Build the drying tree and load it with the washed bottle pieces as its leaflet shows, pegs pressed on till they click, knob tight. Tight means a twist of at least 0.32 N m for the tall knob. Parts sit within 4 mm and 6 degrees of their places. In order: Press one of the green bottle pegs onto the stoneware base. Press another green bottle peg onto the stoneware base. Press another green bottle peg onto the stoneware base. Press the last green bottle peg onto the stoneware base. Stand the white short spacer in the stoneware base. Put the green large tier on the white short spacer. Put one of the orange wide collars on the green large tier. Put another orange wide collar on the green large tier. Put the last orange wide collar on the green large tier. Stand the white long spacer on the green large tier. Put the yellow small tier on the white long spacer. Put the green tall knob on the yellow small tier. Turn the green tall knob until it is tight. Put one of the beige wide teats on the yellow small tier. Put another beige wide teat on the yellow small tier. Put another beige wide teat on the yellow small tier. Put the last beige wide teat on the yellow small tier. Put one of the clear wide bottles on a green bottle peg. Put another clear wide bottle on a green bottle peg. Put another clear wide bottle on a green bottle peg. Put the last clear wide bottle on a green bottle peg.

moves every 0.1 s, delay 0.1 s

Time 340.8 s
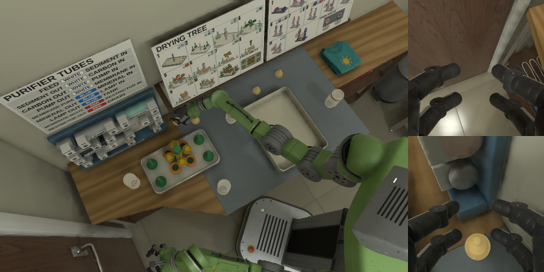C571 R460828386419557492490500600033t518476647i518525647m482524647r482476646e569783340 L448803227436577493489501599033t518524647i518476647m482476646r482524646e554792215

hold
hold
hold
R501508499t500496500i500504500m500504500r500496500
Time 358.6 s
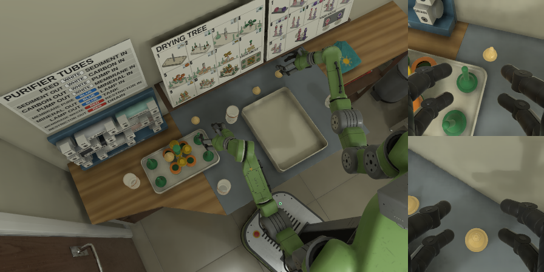C571 R594823454435570530542500591052t518466647i518534646m482533646r482466647e639780358 L502803354451570552573500568052t518534647i518466647m482466646r482534646e563792259

B503506492
B510517477
B518531460
R496498497 B525542445
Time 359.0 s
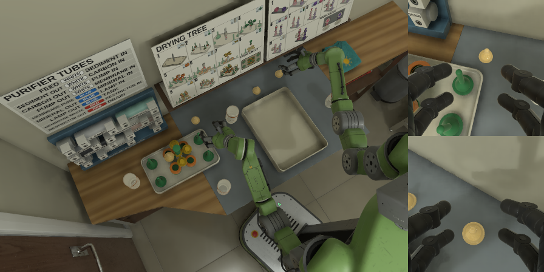C571 R598823454436570532546500589052t518466647i518534646m482533646r482466647e639781357 L502802358453570554576501565052t518534647i518466647m482466646r482534646e560792260

B530549435
B533552430
B532551432
B529546437
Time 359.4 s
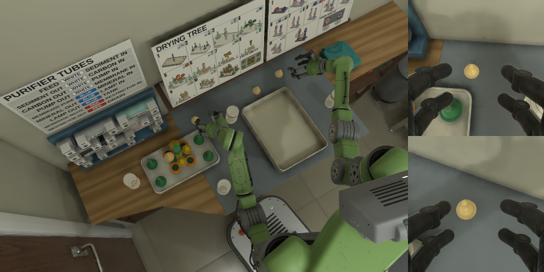C571 R611822449444570544561499579052t518466647i518534646m482533646r482466647e635781347 L498803372465570561587500550052t518534647i518466647m482466646r482534646e541792265

B523537449
L504498499 B516526464
B508513482
hold
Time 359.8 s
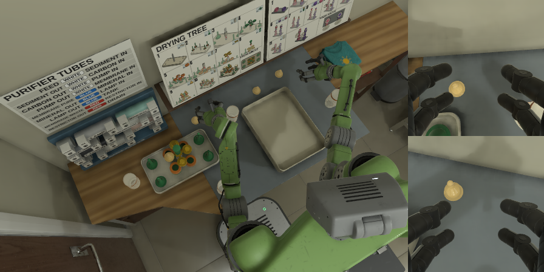C571 R621823445450570551571500570052t518466647i518534646m482533646r482466647e631781338 L499803384473571566593500538052t518534647i518466647m482466646r482534646e525792273

hold
hold
hold
hold
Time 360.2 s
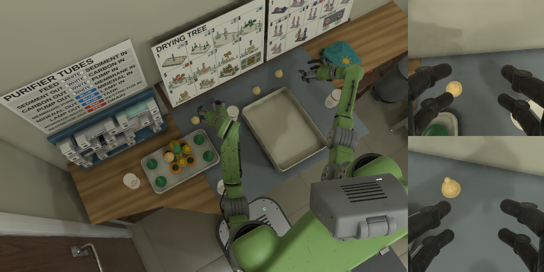C571 R623823445450570551571500570052t518466647i518534646m482533646r482466647e631781339 L502803384473570566593501538052t518534647i518466647m482466646r482534646e525792273

hold
hold
hold
hold
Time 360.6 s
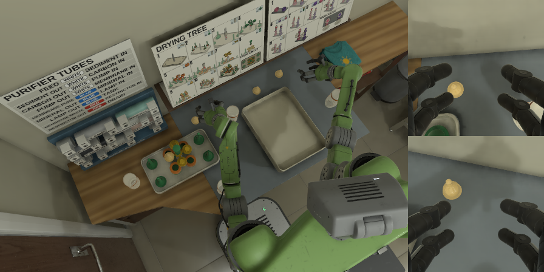C571 R621823445450570551571500570052t518466647i518534646m482533646r482466647e631781339 L500803384473571566593500538052t518534647i518466647m482466646r482534646e525792273

hold
R491487497499501499500 L497504489499505500500
R481478496498502498500 L494510481498510499500
R465483492496505496500 L499520480493512497500
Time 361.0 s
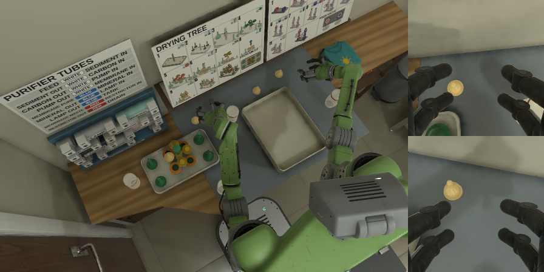C571 R620820445451571551572500570052t518466647i518534646m482533646r482466647e630780338 L500804382476571566594501534052t518534647i518466647m482466646r482534646e525793272

R452497489494506495500 L505528487489511496500
R442508488492508494500 L505531502489505497500
R438512489492509493500 L500528517492498498500
R436513487491509493500 L488520525497491499500
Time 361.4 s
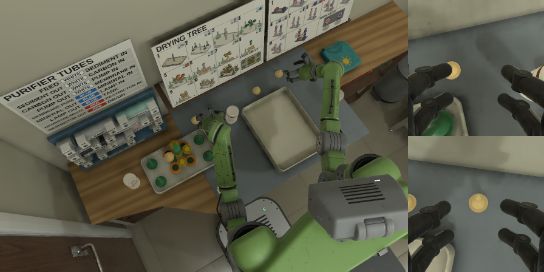C571 R600820440462579548578500562052t518466647i518534646m482533646r482466647e621780335 L501816379486580558597500523052t518534647i518466647m482466646r482534646e523793270

R435512485491509494500 L476513525500487500500
R437511484491508494500 L467514519496486498500
R441512485492508494500 L465518513490487495500
R452509488494506496500 L470517507488490494500
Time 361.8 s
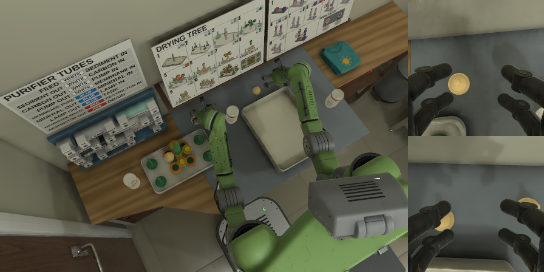C571 R575826435475588541585500552052t518466647i518534646m482533646r482466647e607779333 L492823388479584550592500539052t518534647i518466647m482466646r482534646e521790281

R466507491495504498500 L478514503490493495500
R483503494497502499500 L488507501494496497500
R495500496
hold
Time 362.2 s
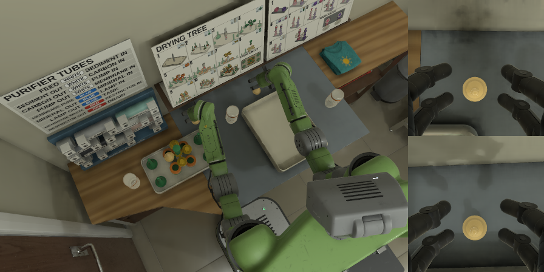C571 R563829432480591537588500547052t518466647i518534646m482533646r482466647e600777335 L484829390481591537588500547052t518534647i518466647m482466646r482534646e515783292

hold
hold
hold
R499501500 L499500500
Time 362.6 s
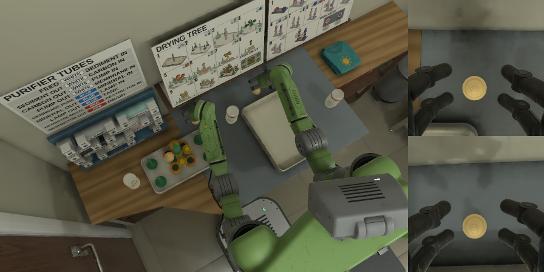C571 R563829432480591537588500547052t518466647i518534646m482533646r482466647e600777335 L484828390480591537588500547052t518534647i518466647m482466646r482534646e515783292

R500501500
hold
hold
R500498499
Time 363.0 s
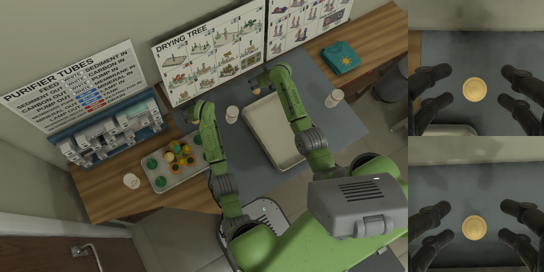C571 R563829432480591537588500547052t518466647i518534646m482533646r482466647e600777336 L484829390480591537588500547052t518534647i518466647m482466646r482534646e515783292

hold
R500508499 L499509500
R499524498 L499525501
R499533497 L499534501
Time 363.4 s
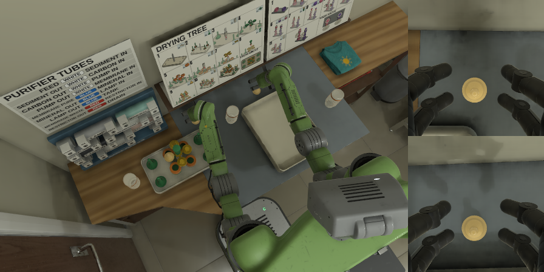C571 R563831432480591537588500547052t518466647i518534646m482533646r482466647e599777336 L484831390480591537588500547052t518534647i518466647m482466646r482534646e515783293

R499531497 L499533500500500501500
R500520497501500500500 L499523499
R500509497 L500511498
hold
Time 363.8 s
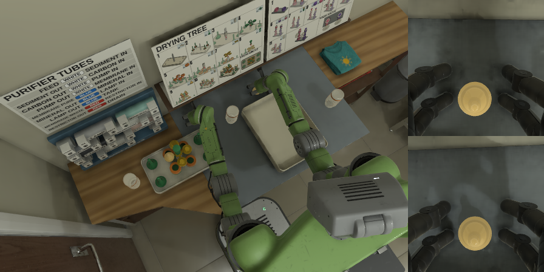C571 R562842432480591537588500547052t518466647i518534646m482533646r482466646e599781335 L483842391480591537588500547052t518534647i518466647m482466646r482534646e515786293

hold
Lm500500501
Rt500506500i500495500m500495500r500505500 Lt500494500i500506500m500505501r500495501
R501501499t500511500i500489500m500489500r500511500 L499502497t500489500i500511500m500511501r500489501
Rt500504499i500494499m500494499r500507499 L499503497t500496499i500506499m500507499r500493499
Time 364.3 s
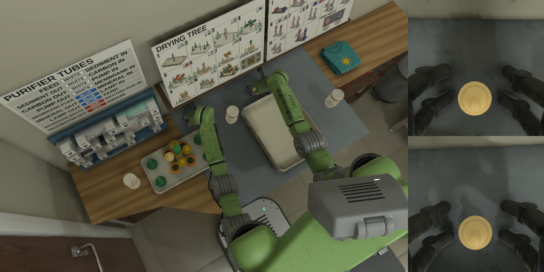C571 R562842432480590538588500547050t518467647i518533647m482533646r482467646e600782335 L483842391480591537588500547050t518533647i518467647m482467647r482534646e515786293

Rt500513496i500480494m500480494r500521494 Lt500486496i500521494m500522494r500478494
Rt500524491i500466486m500467486r500535486 Lt500476490i500534485m500535485r500465485
Rt500528488i500462481m500461481r500540481 Lt500471488i500538480m500540480r500460480
R500500499t500516493i500478489m500464483r500536483 Lt500485493i500520490m500535483r500465483
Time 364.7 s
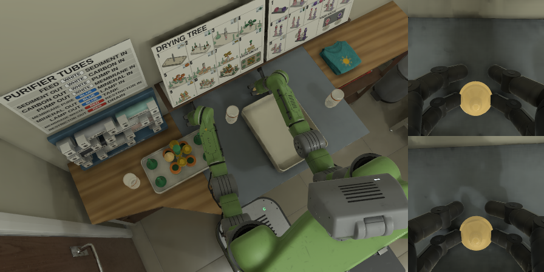C571 R563843432480591537588500547009t518486642i518510641m482522645r482477645e600782335 L483843391480591537588500547007t518514642i518491641m482477645r482523645e515786292

Rt500486506i500521509m500501502r500499502 Lt500514506i500479509m500499502r500501502
Rt500486506m500501502
Rm500500502r500499502 Lr500501502
R500501499 Lt500505502m500501501
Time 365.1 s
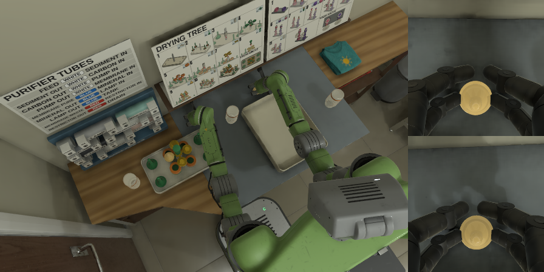C571 R563842432480590538588500547017t518482645i518515644m482524646r482476646e600782335 L483842391480590537588500547017t518518645i518485644m482476646r482524646e515786292

R500492499m500499501r500501501 L500494498r500499501
R499478498 L501481496
R497462491500498500500m500498500r500502500 L507466493501500500500m500502500r500498500
R495452479500495500500r500503500e501494489 L515458486502501501500
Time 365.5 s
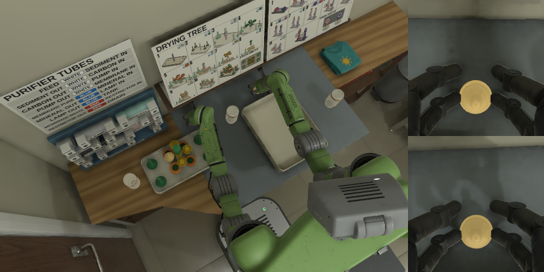C571 R563839432480591537588500547029t518478646i518523646m482525648r482475648e600781335 L483840390480591537588501547030t518523647i518477646m482476648r482525648e515786292

R492458464500491500500m500497499e503500479 L526458478503502501500m500503499r500497499e512505482
R489470452500486500500r500503499e501502487 L536461471503503502500e516508475
R486485444499483500500m500497499r500503499 L539463467503503502500m500503499r500497499
R483490442500482500500m500497499 L535461466504502502500m500503499r500497499
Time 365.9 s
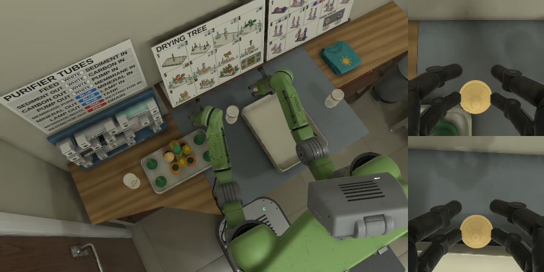C571 R559823419476591535582500557029t518478646i518523646m482524647r482476648e601780326 L493823383479589541589500545030t518523647i518477646m482476647r482524648e520787283

R481492440500482500500m500496499r500504498 L521459465503502501500r500496499
R480488439499481500500 L502457466502501501500m500504499
R478487439499480500500e506506473 L478462470
R475487440499480500500e504508477 L458470476499499500500m500504498r500496498
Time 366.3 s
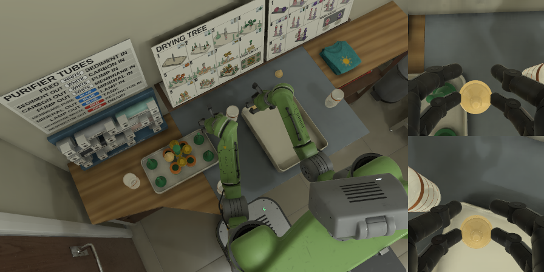C571 R552819395468590529565499576029t518478646i518523646m482524647r482476647e604783310 L502807369478586547591500542030t518523647i518477646m482476647r482524647e524787272

R470488443499479500500m500495498r500504499e501506483 L446475482498499499500
R464487445498478500500e497503489 L441475486498498499500m500504498r500495498
R459488448498477500500r500505499e492501497 L441478485498497499500m500505499
R455488452499477500500 L442482482497497499500
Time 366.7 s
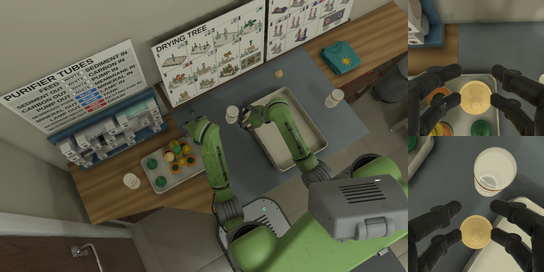C571 R540813372461590519541499591029t518478646i518523646m482524647r482476647e605786302 L482795361478586545590500544030t518523647i518477646m482476646r482524646e517783272

R451487457499477500500 L443490478496498499500
R449487460499476500500m500495499 L446501473495498498500r500495499
R445485465499476501500 L449512469494497497500m500506499
R440485470499477501500 L452520466492496496500
